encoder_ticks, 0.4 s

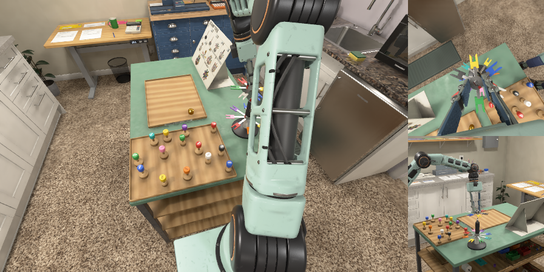R joints 21 35 10 73 -26 74 99, 565 -237 282, -8 -32 -94, -97 24 0, 33. Torso joints 431. Base. Head -15 50. Camera -5 115 703, 62 -17 -77, -26 -97 0
2285,2446,2158,2883,1755,2890,3172,33,431,0,0,2048,1878,2616

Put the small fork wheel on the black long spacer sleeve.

2300,2462,2152,2857,1759,2911,3201,26,431,0,0,2048,1878,2616
